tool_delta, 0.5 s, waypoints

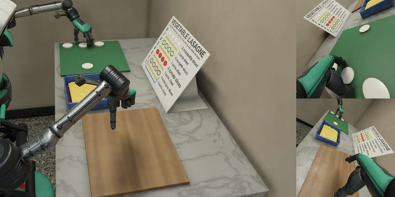R -62 610 773, 0 100 -1, 12 1 99, 96, tips 15 -12 123, 24 104 125, 6 106 125, -10 40 66, -21 39 60. L -319 743 1567, 0 100 0, -89 0 45, 63, tips 15 -8 124, 24 -86 126, 6 -85 125, -10 -40 66, -22 -39 59. Base. Camera 771, 4 57 82, 100 -6 0

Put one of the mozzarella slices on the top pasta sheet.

R500500500t500500500i500501500m500500500r500500500l500500500 L500500501500500501489t500494500i500505500m500505500r500500500l500500500 B500500500
